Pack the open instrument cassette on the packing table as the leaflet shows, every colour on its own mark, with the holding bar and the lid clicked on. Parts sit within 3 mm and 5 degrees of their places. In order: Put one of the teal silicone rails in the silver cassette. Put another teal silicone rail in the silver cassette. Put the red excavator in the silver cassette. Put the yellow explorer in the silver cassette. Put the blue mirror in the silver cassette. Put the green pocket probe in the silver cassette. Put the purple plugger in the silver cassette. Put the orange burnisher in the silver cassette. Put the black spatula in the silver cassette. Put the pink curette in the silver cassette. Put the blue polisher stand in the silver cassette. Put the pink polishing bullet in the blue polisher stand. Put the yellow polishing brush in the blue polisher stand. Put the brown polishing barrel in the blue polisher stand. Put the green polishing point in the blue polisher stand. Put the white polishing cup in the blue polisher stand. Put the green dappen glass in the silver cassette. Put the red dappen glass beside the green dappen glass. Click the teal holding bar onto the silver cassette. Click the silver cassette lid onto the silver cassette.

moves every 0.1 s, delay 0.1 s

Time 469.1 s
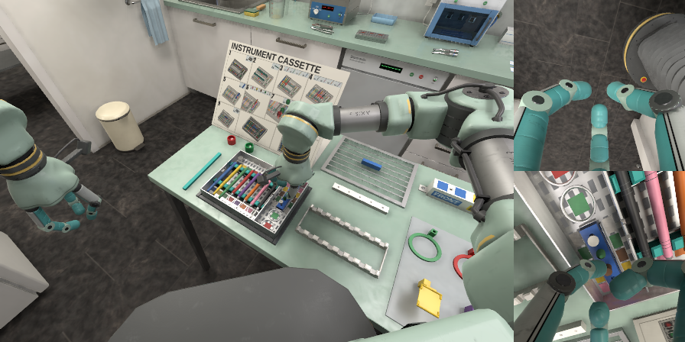C549 R522634344500600500498500600009t500500647i517510608m483509608e589559328 L410607311501600500599499516020t500518646i516491647m485491647e363544258 E489549

hold
hold
hold
hold
hold
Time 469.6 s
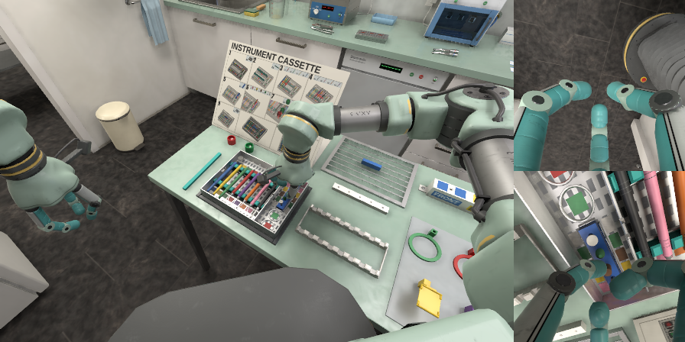C549 R523634345499600500498500600009t500500647i517510608m483509608e589559328 L410607311501600500599499516020t500518646i516491647m485491647e363544258 E489549

R501499500
hold
R501499501
hold
R501499500
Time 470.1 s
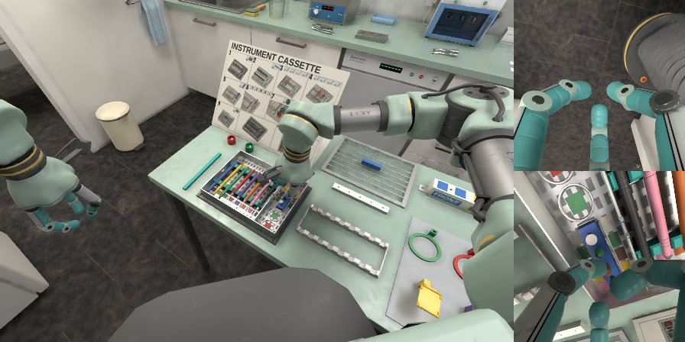C549 R523634345499600500498500600009t500500647i517510608m483509608e590559328 L410607311501600500599499516020t500518646i516491647m485491647e363544258 E489549

hold
hold
hold
hold
R501497499
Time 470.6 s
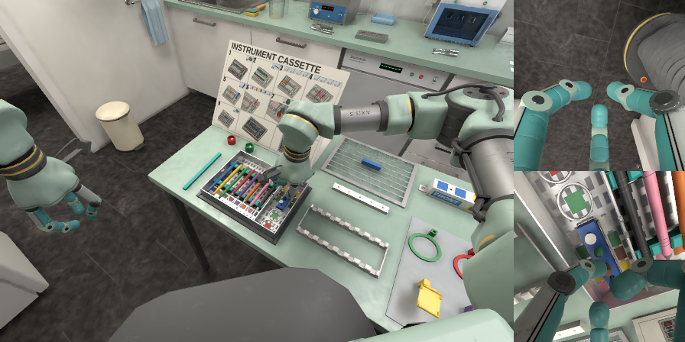C549 R523634345499600500498500600009t500500647i517510608m483509608e590559328 L410607311501600500599499516020t500518646i516491647m485491647e363544258 E489549

R501496498
R500493498
R500491497500501500500
R499491498500505500500
R499493499500510500500
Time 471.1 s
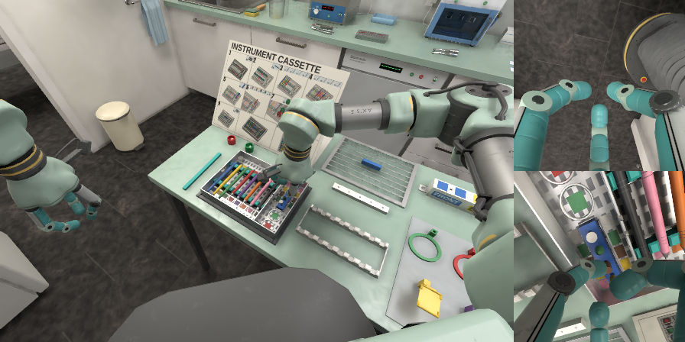C549 R523632345499600500498500600009t500500647i517510608m483509608e590558328 L410607311501600500599499516020t500518646i516491647m485491647e363544258 E489549

R499495499500516500500
R499497499500520500500
R499498499500522500500
R499499499500522500500
R499499499500522500500
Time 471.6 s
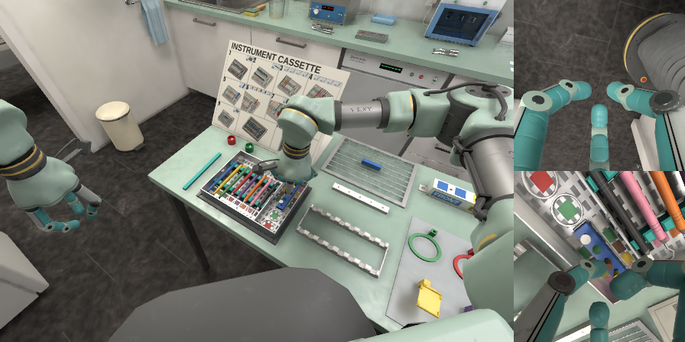C549 R522630345500600500523500597009t500500647i517510608m483509608e589558328 L410607311501600500599499516020t500518646i516491647m485491647e363544258 E489549

R498499499500523500500
R498499499500523500500
R498499499500523500500
R499500499500522500500
R499500499500523500500
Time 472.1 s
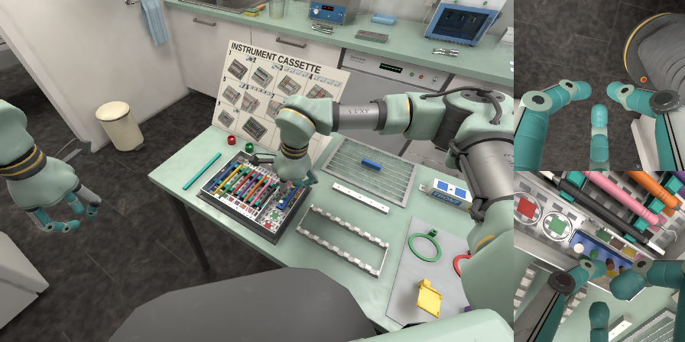C549 R521631345500600500551500586009t500500647i517510608m483509608e589560328 L410607311501600500599499516020t500518646i516491647m485491647e363544258 E489549

R499499499500523500500
R498498499501523500500e497510500
R498498499501523500500
R498499498500522500500
R499499499500522500500
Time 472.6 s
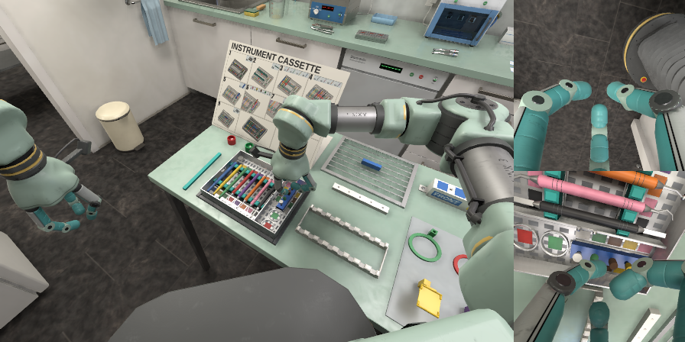C549 R520631345500600500579500561009t500500647i517510608m483509608e588564328 L410607311501600500599499516020t500518646i516491647m485491647e363545258 E489549

R499499499500522500500
R499499499500523500500
R498498499500523500500
R498498499500523500500
R498498498500523500500
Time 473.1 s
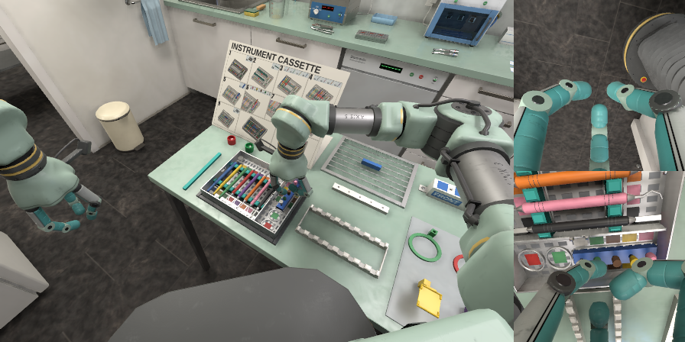C549 R519631345500600500595500532009t500500647i517510608m483509608e588566328 L410607311501600500599499516020t500518646i516491647m485491647e363545258 E489549

R499499498500523500500
R499499498501523500500
R499498499501522500500
R499499499500522500500
R499499499500522500500
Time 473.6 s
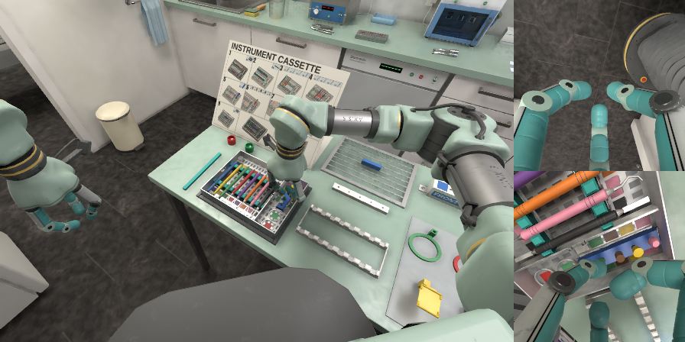C549 R518630345500600501600500502009t500500647i517510608m483509608e587569328 L410607311501600500599499516020t500518646i516491647m485491647e363545258 E489549

R499500500500523500500
R499499499500523500500
R499500499500522500500
R499502499500517500500
R499505499500512500500
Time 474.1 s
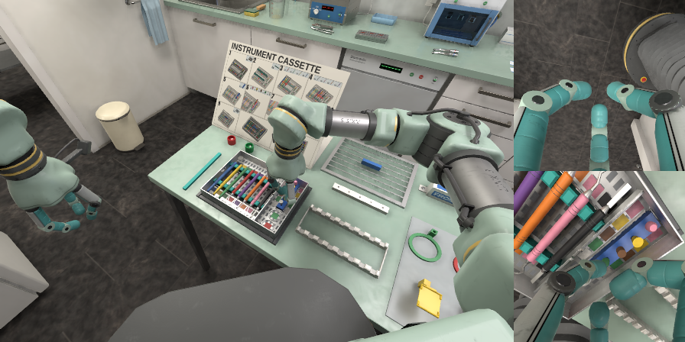C549 R517631345500600500594500467009t500500647i517510608m483509608e586571327 L410607311501600500599499516020t500518646i516491647m485491647e363545258 E489549

R499506499
R500506499
R500504499
R501503499
R501501499
